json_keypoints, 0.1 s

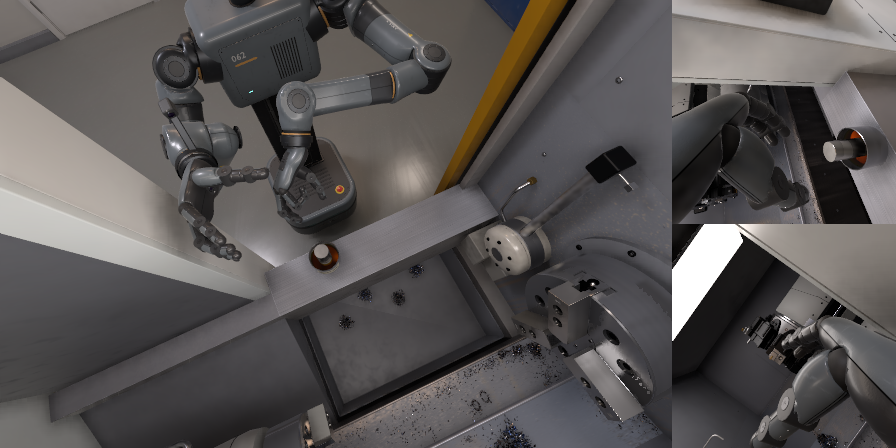R 613 -145 482, 66 74 17, 72 -68 13, 96, tips 17 -13 122, 29 106 124, 6 107 125, -18 107 121. L 534 -62 225, 64 21 -74, -31 95 1, 60, tips 17 -8 124, 27 -85 125, 6 -85 125, -13 -40 66. Camera 830 -58 865, -33 5 -94, 40 91 -9
{"right": {"points": [534.5, -233.6, 461.2, 571.2, -106.1, 473.9, 655.2, -184.6, 489.3], "thumb": [16.8, -12.6, 122.0], "index": [29.1, 105.9, 123.5], "middle": [5.6, 106.9, 124.6], "ring": [-18.0, 106.8, 121.1]}, "left": {"points": [457.5, -87.0, 314.0, 521.4, -23.5, 225.2, 546.1, -99.6, 224.6], "thumb": [17.1, -8.3, 123.8], "index": [27.0, -84.9, 124.7], "middle": [5.6, -84.8, 125.0], "ring": [-13.1, -40.1, 66.4]}}

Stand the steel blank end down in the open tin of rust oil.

{"done": true}
